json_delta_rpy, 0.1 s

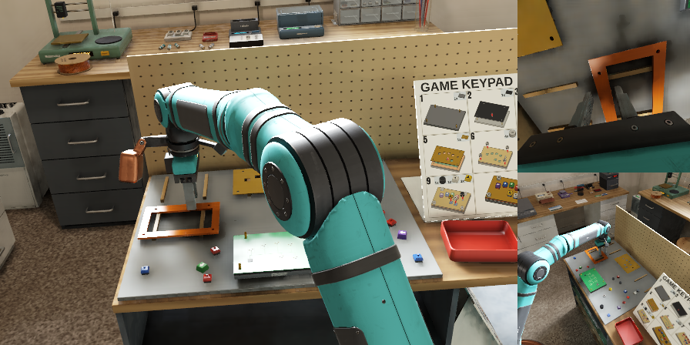R 982 29 783, 0 0 -100, -92 38 0, 40. Base. Camera -30 287 1412, 81 -34 -49, -42 -91 -6

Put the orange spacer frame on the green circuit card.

{"arm": {"position": {"x": 0.1, "y": -0.4, "z": -2.0}}}
